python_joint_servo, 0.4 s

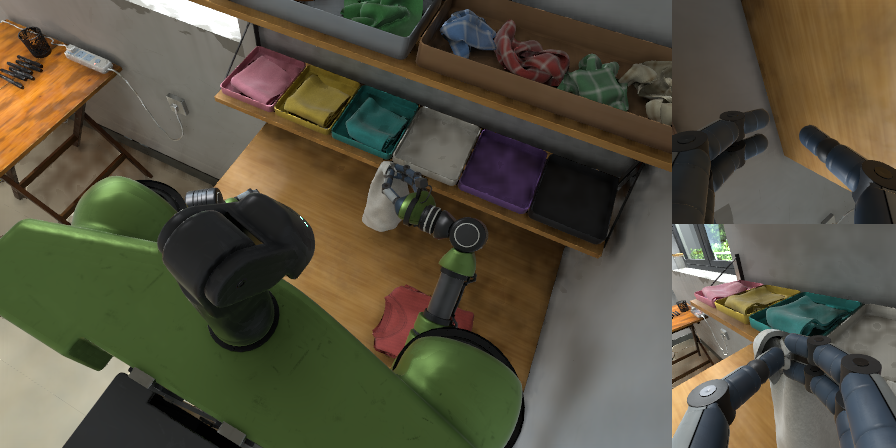R joints -4 8 118 79 -88 44, 571 16 1193, 69 70 -19, 72 -70 0, 0, tips 0 -7 146, 12 9 148, -12 6 147. L joints 36 -14 127 6 -96 -56, 449 369 972, 80 -17 -57, -50 34 -80, 24, tips 0 21 145, 12 -20 146, -12 -20 147. Torso joints 687. Base. Camera -46 -136 2017, 45 22 -86, 46 -89 1
right.servo_j([-0.078, 0.137, 2.066, 1.371, -1.539, 0.766])
right.gripper.move(0.000)
right.move_thumb(0.000, -0.007, 0.146)
right.move_index(0.012, 0.009, 0.148)
right.move_middle(-0.012, 0.006, 0.147)
left.servo_j([0.632, -0.242, 2.218, 0.110, -1.679, -0.971])
left.gripper.move(0.024)
left.move_thumb(0.000, 0.021, 0.145)
left.move_index(0.012, -0.020, 0.146)
left.move_middle(-0.012, -0.020, 0.147)
torso.move(0.687)
base.move(0.000, 0.000, 0.000)

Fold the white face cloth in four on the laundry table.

right.servo_j([-0.086, 0.192, 2.051, 1.396, -1.560, 0.791])
right.move_thumb(0.000, 0.013, 0.136)
right.move_index(0.012, -0.007, 0.140)
right.move_middle(-0.012, -0.008, 0.140)
left.servo_j([0.633, -0.243, 2.219, 0.110, -1.679, -0.972])
left.gripper.move(0.025)
left.move_thumb(0.000, 0.022, 0.146)
